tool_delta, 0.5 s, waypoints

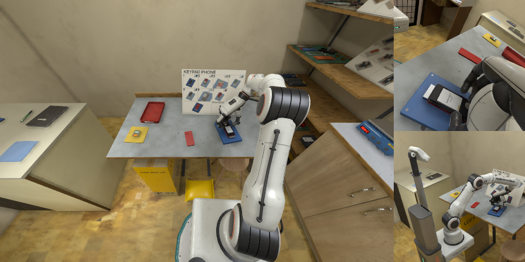R 195 610 561, 3 99 -15, -97 0 -23, 28, tips 23 32 155, 23 101 157, 9 62 105, -14 57 94, -30 55 85. Base. Head 3 49. Camera 650, 0 76 65, 100 0 0

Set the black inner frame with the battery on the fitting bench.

R498500511500500500499t500503500i500499500m500500500r500500500l500500500 B500500500
